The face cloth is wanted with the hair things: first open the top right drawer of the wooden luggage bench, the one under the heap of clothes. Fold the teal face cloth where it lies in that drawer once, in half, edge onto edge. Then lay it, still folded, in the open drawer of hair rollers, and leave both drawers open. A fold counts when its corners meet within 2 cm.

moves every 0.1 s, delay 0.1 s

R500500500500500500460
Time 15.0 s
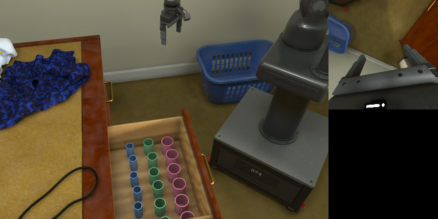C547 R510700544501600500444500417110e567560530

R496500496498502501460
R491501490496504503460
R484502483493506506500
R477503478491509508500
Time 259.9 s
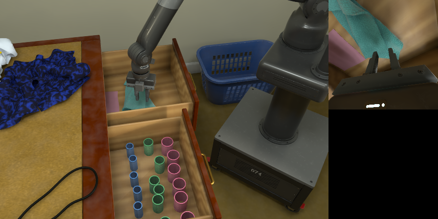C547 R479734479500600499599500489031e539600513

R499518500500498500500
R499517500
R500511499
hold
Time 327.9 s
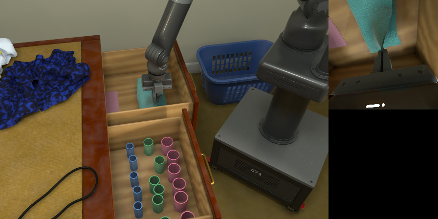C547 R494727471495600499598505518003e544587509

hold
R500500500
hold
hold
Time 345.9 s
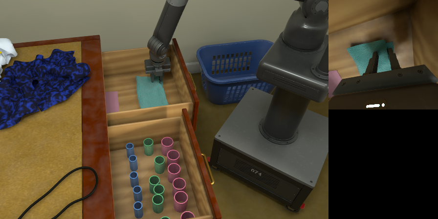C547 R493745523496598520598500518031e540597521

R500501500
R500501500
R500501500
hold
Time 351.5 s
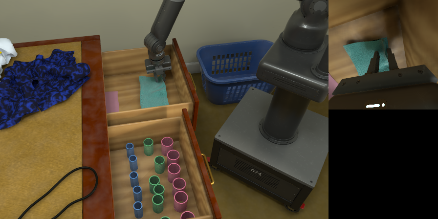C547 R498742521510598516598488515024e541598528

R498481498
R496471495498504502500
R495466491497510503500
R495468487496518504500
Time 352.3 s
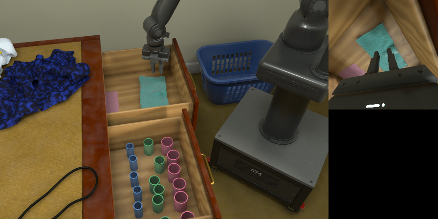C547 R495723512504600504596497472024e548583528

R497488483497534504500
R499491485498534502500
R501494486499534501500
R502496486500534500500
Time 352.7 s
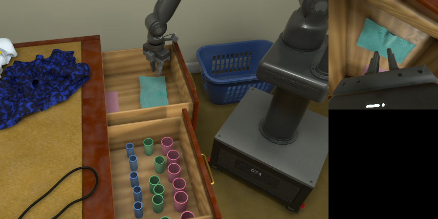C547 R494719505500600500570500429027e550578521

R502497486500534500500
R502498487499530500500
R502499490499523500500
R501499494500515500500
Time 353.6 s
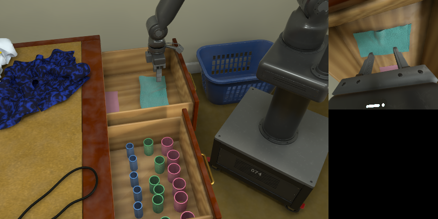C547 R495717499500600500522500402056e551575509

R500529496500504495500
R500532495501505495500
R500531496501504495500
R500529496500503496500
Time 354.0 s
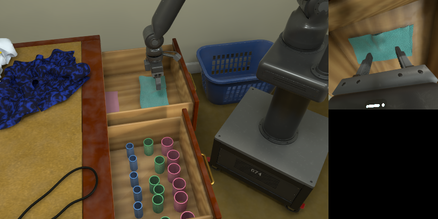C547 R495728497507600501516500401071e545585507

R500526499500502498500
R500524499
R500520500
R500517500
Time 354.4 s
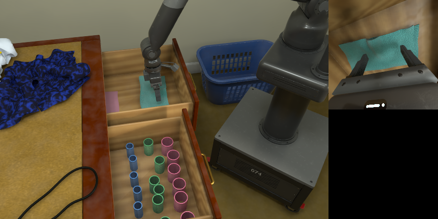C547 R495740496511599501513500401094e541596506

R500510500
hold
hold
hold
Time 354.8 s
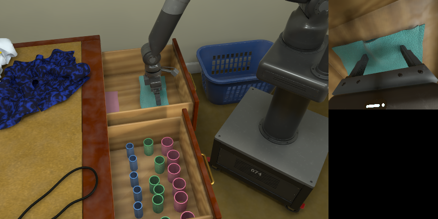C547 R495745496510599501513500401094e539599505

R500500500
R501502500
R501503500
R501503500
R501503500
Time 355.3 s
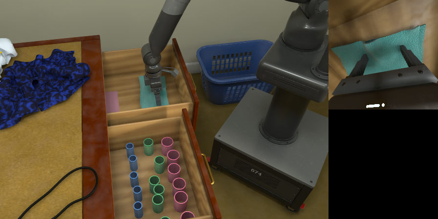C547 R495745496510599501513500401094e539600505

hold
hold
R501503500
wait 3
R501502500499500499500
R501502500498500499504
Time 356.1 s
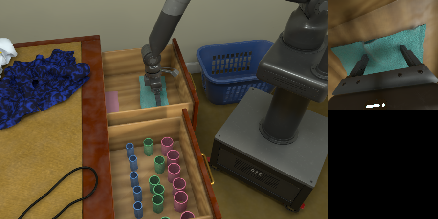C547 R495746496510599501513499401094e539600505

R501503499
R501503498500500500508
R501503497
R501503497
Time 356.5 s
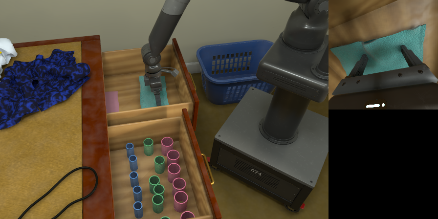C547 R495746496511599500513499401101e539600506

R501502499
hold
hold
R501503499499500499504
R501503498
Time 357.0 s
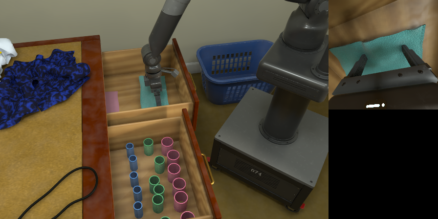C547 R495746495510599500513499401102e539600506

R501502497
hold
R500503498499500500500
R497503500499499500500
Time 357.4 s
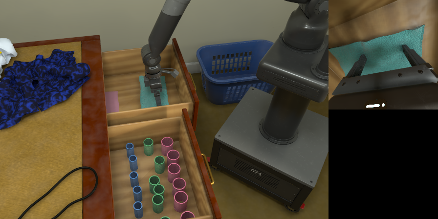C547 R495746495511599500513499401106e539600505

R494503499
R492503498499498500500
R492503498499497500500
R491503498499497500500
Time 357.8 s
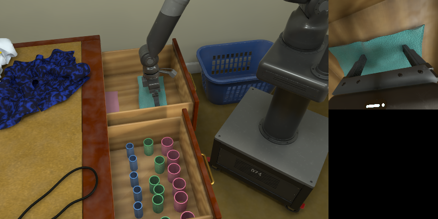C547 R493746494511599500516498401106e538601505

R491503498
R494503499499498500500
hold
hold
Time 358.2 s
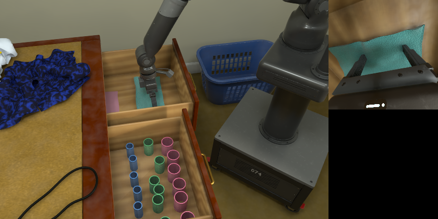C547 R490746494511599500518498402106e538603505

hold
R500490500499500502500
R501480498499500504490
R502478491500500505490
R503483482502500504460
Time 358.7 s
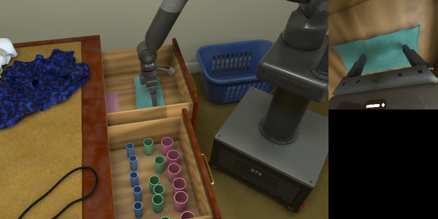C547 R490741493508600500518498402106e539599506

R503489475504500504460
R504494472504500504460
R504497471504500503460
R504498472504500503460
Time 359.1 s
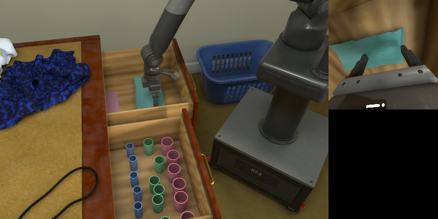C547 R492737483502600505518504402091e543593495

R503502475504500503460
R502506480504500503460
R501512489502500502467
R501516495
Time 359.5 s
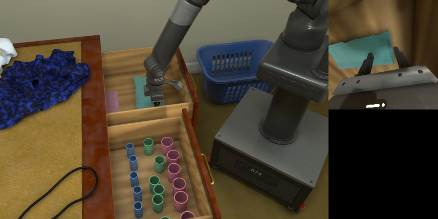C547 R493738473497599510518511402056e546593481

R501518500
R500515499
R500510500
hold
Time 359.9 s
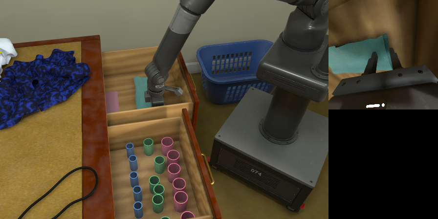C547 R493745472497599510518511402036e544599479

hold
hold
R500495501498499499500
R500492501495499498492
R500496503493500498494
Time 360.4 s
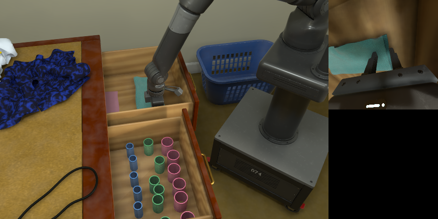C547 R493745472498600509518510402036e544599480

R501502502493500498500
R501504502495500499500
hold
hold
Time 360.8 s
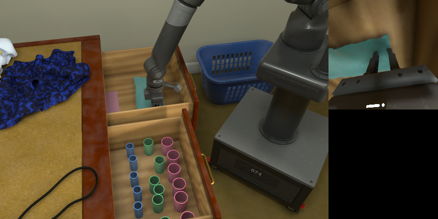C547 R493745473500600500519500402030e541599490

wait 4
R500500500
R500501500
hold
R500501500
R500501500
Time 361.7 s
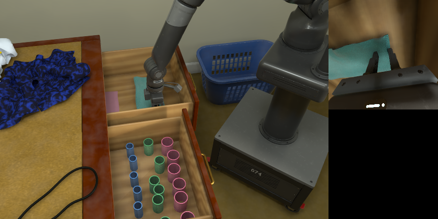C547 R493745473500600500519500402030e541599490

R500501500
R500501500
R500501500
hold
hold
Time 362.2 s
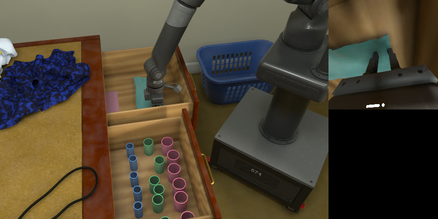C547 R493746473500600500519500402030e541599490

R500501500500500500490
R500501500500500500490
R500500500500500500490
R500500500
R500501500500500500490
R500501500500500500490
R500501500500500500490
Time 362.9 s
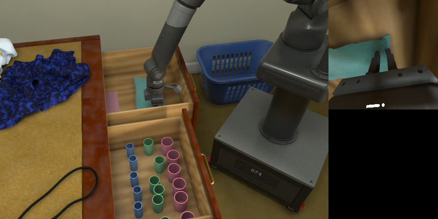C547 R493746473500600500519500402020e541600490

R500501500500500500490
R500501500500500500491
R501500500500500500494
R501501500500500500494
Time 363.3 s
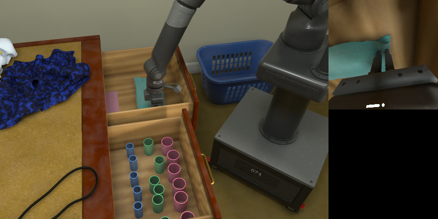C547 R493746473500600500519500402011e541600490

R500501500500500500494
R500501500
hold
hold
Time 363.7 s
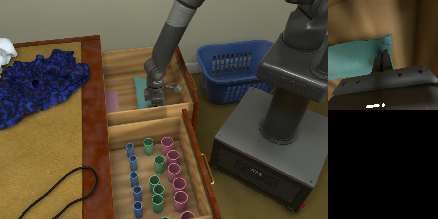C547 R493746473500600501519501402005e541599489

hold
R501501500500500500490
hold
hold
R500501499
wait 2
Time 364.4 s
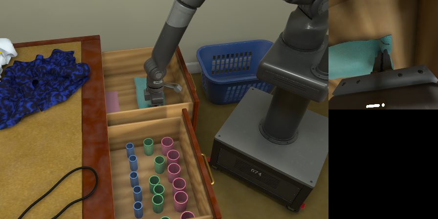C547 R493746473500600501519501402004e541599489

hold
R500494500
R500488500499500500500
R499485499
R499487498
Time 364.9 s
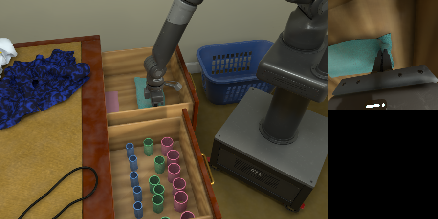C547 R493742473500600500519500402004e542597490

R501494495
R502502493
R501504495
hold
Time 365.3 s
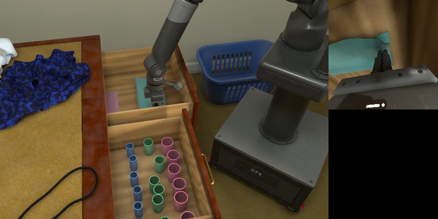C547 R494741471500600500519500402004e543595489

R500500500
hold
R500500500500500500526
hold
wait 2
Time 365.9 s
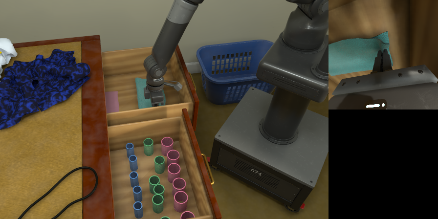C547 R493741471500600500519500402008e543596489

hold
hold
R500498500500500500506
R500492500501500500500
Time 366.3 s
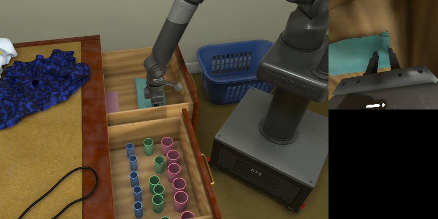C547 R493741471500600500519500402030e543596489

R500487499503501500500
R500485499504501500500
R500486499503500500500
R500491500502500500500
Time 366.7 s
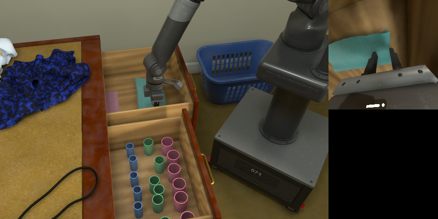C547 R493737471500600503518503402036e545593486

hold
hold
R500500500
R500501500
R501507499499502500500
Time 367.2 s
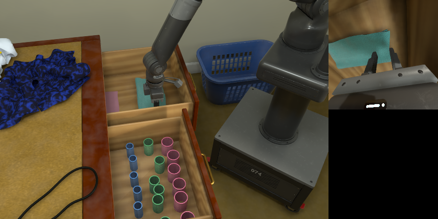C547 R493735471500600505518505402036e546591485

R502514497498505500500
R503518497498506500500
R502517498498505501500
R501515499
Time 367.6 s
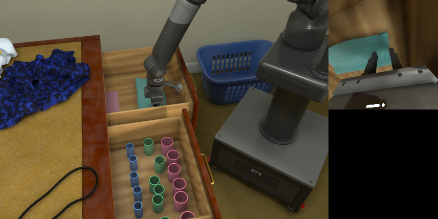C547 R494739470500600503513503401036e544595485

R500512499
R500507499
R500503500
hold
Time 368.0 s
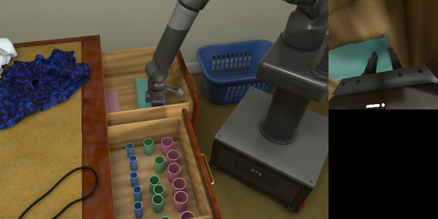C547 R494745469499600502510502401036e543599484

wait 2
R500500500
R500502500
R500503500
R500503500
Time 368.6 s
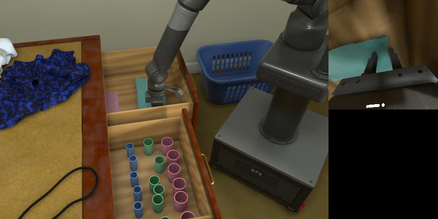C547 R494745469499600502510502401036e542599484

R500503500
R500503500
hold
hold
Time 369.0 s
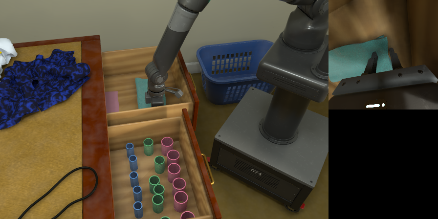C547 R494746469499600502510502401036e542600484

R500502502
R500503504501500500500
R499504506503499500500
R500504507504499500500
R500503507503499500500
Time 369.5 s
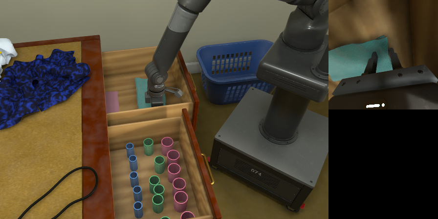C547 R494746471499600504511504401036e542600483

R500503507503499500500
R500503506503499499500
hold
R501503502500500500500
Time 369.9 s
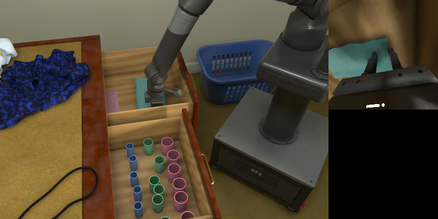C547 R494747473499600509512509401036e543601480

hold
hold
R501503501500500500496
hold
